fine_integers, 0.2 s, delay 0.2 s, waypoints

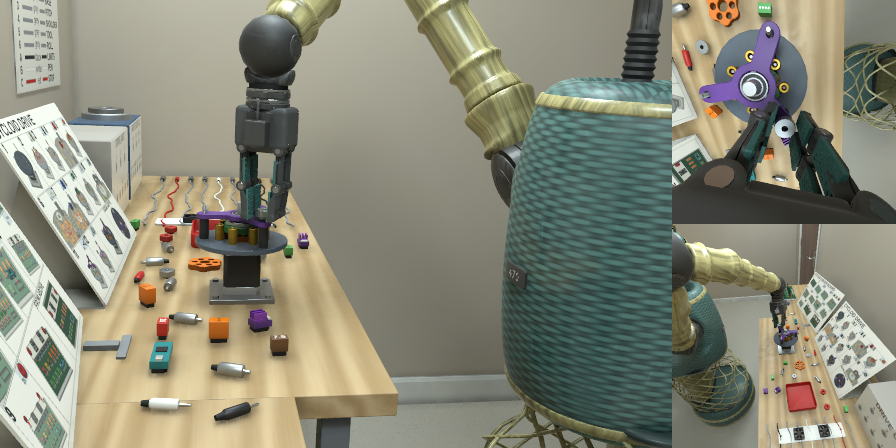R 560 -117 156, 1 0 -100, -89 46 -1, 27. Camera 667 894 375, -21 -95 -23, -98 20 5
55972,-11658,15598,-16274,26756,-156,2740

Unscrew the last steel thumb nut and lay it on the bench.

55932,-11655,15613,-16232,26771,-172,2039
